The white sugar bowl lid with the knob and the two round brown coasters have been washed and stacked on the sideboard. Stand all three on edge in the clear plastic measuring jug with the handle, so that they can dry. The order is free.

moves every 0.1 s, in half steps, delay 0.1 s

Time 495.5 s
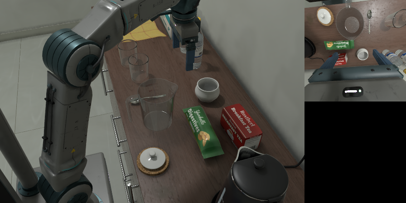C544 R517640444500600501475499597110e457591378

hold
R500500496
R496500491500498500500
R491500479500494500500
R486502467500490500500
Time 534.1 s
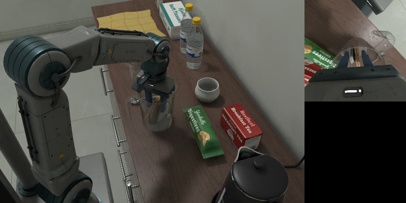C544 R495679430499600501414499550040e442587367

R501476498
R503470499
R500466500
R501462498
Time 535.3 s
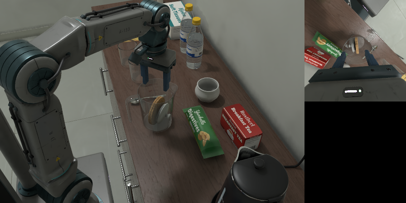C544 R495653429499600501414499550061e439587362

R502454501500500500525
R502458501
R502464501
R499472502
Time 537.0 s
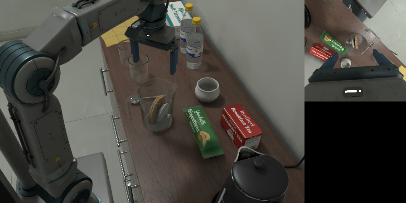C544 R494637430499600501414499550110e438587362

hold
hold
hold
hold
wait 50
done
